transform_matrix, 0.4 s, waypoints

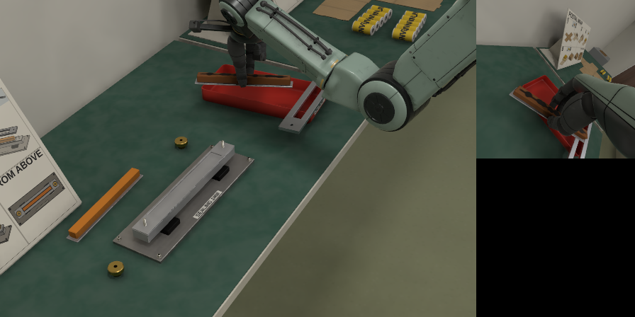R 719 -9 958, 0 1 -100, 64 -77 -1, 14, tips 19 40 148, 30 73 150, 8 74 149, -13 52 68. Camera -263 871 1737, 60 -52 -61, -68 -74 -4
matrix: 0.766 0.643 -0.004 0.719 0.643 -0.766 0.010 -0.009 0.003 -0.010 -1.000 0.958; gripper: 0.014; thumb: 0.019 0.040 0.148; index: 0.030 0.073 0.150; middle: 0.008 0.074 0.149; ring: -0.013 0.052 0.068

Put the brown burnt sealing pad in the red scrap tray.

matrix: 0.927 0.375 -0.001 0.754 0.375 -0.927 0.000 -0.080 0.000 -0.001 -1.000 0.951; gripper: 0.001; thumb: 0.021 0.053 0.144; index: 0.029 0.066 0.148; middle: 0.008 0.070 0.147
